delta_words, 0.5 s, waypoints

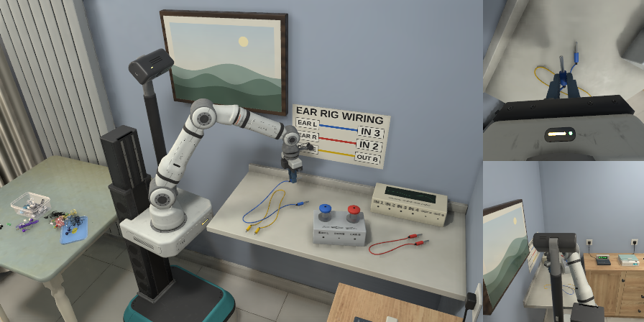R 165 1019 1466, 6 100 3, 36 0 -93, 13. Base. Camera 1144, -3 53 85, 100 6 0

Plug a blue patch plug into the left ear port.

R left 74 up 176 near 40 tipaway 6 tipright 16 close 13
